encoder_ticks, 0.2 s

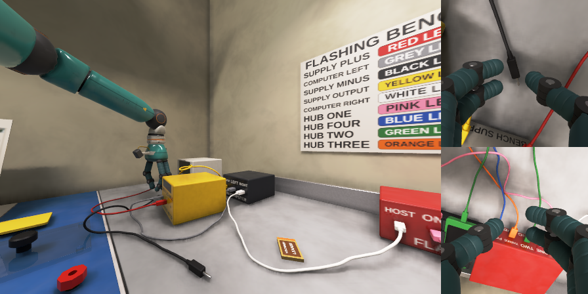R joints 119 75 -68 111 111 -100 -36, 447 -194 214, 0 0 -100, -21 98 0, 21, tips 0 -19 146, 12 19 147, -12 19 147. L joints 127 102 -123 87 -71 70 103, 459 545 50, 0 0 -100, -17 99 0, 21, tips 0 19 145, 12 -19 147, -12 -19 147. Torso joints 406. Base. Head 36 0. Camera 172 53 187, 81 59 0, 59 -81 0
3402,2896,1276,3310,3307,912,1635,21,0,-19,146,12,19,147,-12,19,147,3490,3203,653,3036,1242,2842,3217,21,0,19,145,12,-19,147,-12,-19,147,406,0,0,2048,2458,2048

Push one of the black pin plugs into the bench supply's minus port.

3402,2896,1276,3310,3307,912,1636,21,0,-19,146,12,18,147,-12,18,147,3472,3194,649,3036,1246,2819,3297,21,0,19,145,12,-18,147,-12,-18,146,406,0,0,2048,2457,2048
